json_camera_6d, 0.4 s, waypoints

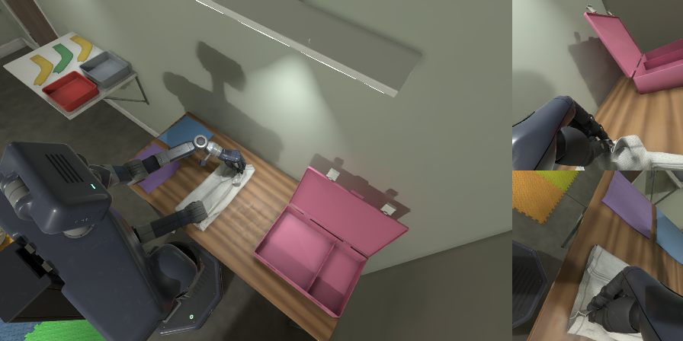R -262 224 1129, 17 61 77, -62 -54 56, 0, tips 13 42 125, 21 52 126, 3 51 125, -12 47 121, -28 49 109. L -78 3 1231, 39 67 63, -91 18 37, 0, tips 15 -41 125, 21 -53 126, 3 -50 125, -12 -47 121, -27 -49 110. Base. Camera 1161, 6 -49 -87
{"right": {"position": [-0.262, 0.224, 1.129], "rotation": [-0.764, 0.577, -0.290, -0.623, -0.542, 0.564], "gripper": 0.000, "thumb": [0.013, 0.042, 0.125], "index": [0.021, 0.052, 0.126], "middle": [0.003, 0.051, 0.125], "ring": [-0.012, 0.047, 0.121], "little": [-0.028, 0.049, 0.109]}, "left": {"position": [-0.078, 0.003, 1.231], "rotation": [-0.138, 0.722, -0.678, -0.910, 0.178, 0.375], "gripper": 0.000, "thumb": [0.015, -0.041, 0.125], "index": [0.021, -0.053, 0.126], "middle": [0.003, -0.050, 0.125], "ring": [-0.012, -0.047, 0.121], "little": [-0.027, -0.049, 0.110]}, "base": [0.000, 0.000, 0.000]}

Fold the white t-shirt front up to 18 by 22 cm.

{"right": {"position": [-0.266, 0.223, 1.130], "rotation": [-0.782, 0.552, -0.290, -0.611, -0.585, 0.533], "gripper": 0.000, "thumb": [0.020, 0.080, 0.106], "index": [0.018, 0.029, 0.116], "middle": [0.005, 0.042, 0.120], "ring": [-0.012, 0.047, 0.121], "little": [-0.028, 0.049, 0.109]}, "left": {"position": [-0.083, 0.001, 1.235], "rotation": [-0.140, 0.713, -0.687, -0.904, 0.190, 0.382], "gripper": 0.000, "thumb": [0.020, -0.076, 0.106], "index": [0.019, -0.031, 0.116], "middle": [0.005, -0.041, 0.120], "ring": [-0.012, -0.047, 0.121], "little": [-0.027, -0.049, 0.110]}, "base": [0.000, 0.000, 0.000]}
